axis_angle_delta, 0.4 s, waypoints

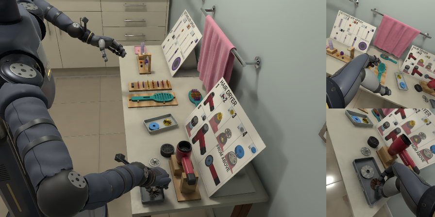R 429 -317 32, 0 0 -100, 87 49 0, 8, tips 15 31 124, 16 62 125, 7 45 65, -10 42 58, -22 41 52. L 400 303 253, 35 -76 -54, -91 -41 0, 88, tips 15 5 124, 21 -98 126, 4 -98 125, -13 -99 122, -28 -99 105. Base. Camera 229 -886 909, 27 73 -63, 95 -30 6

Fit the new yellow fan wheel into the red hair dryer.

right position: 0.9 1.9 5.5; rotation: -0.06 -0.06 1.00 0.1; gripper: 0.8; thumb: 0.0 0.0 0.0; index: -0.1 0.1 0.0; middle: 0.0 -0.2 0.9; ring: 0.0 -0.3 0.5; little: 0.1 -0.2 0.6
left position: 0.0 0.0 0.0; gripper: 8.9; thumb: 0.0 0.0 0.0; index: 0.0 -0.1 0.0; ring: 0.0 0.0 0.0; little: 0.0 0.0 0.0
base: 0.0 0.0 0.0
